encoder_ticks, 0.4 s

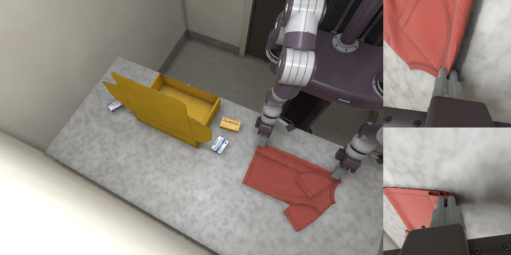R joints -15 30 62 109 1 -49 104, 331 -117 28, 46 12 -88, -89 1 -46, 3. L joints 0 37 53 117 -1 -55 -89, 328 187 30, 47 -1 -88, -88 -2 -47, 4. Torso joints 809. Base. Camera 761 -132 1047, -32 -26 -91, -47 88 -8
1876,2385,2753,3289,2055,1490,3229,3,2048,2469,2651,3380,2042,1419,1038,4,809,0,0,2048

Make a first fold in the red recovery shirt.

1878,2418,2735,3300,2047,1466,3235,1,2049,2480,2662,3373,2041,1403,1037,0,809,0,0,2048
